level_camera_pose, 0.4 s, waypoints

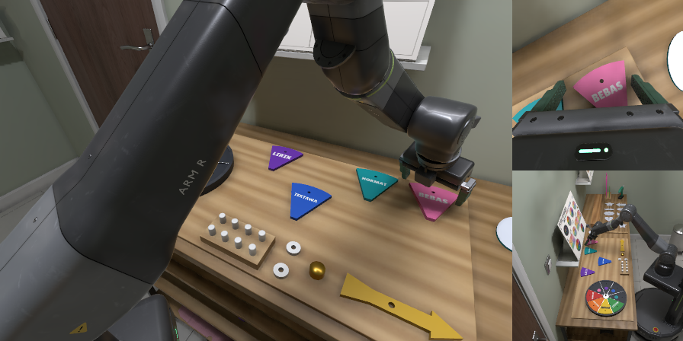R 388 407 450, 39 88 28, 59 0 -80, 110. Base. Camera 444, -3 61 79, 100 5 0
R597602362539588528559500420110 B500500500

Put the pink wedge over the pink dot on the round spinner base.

R597604362
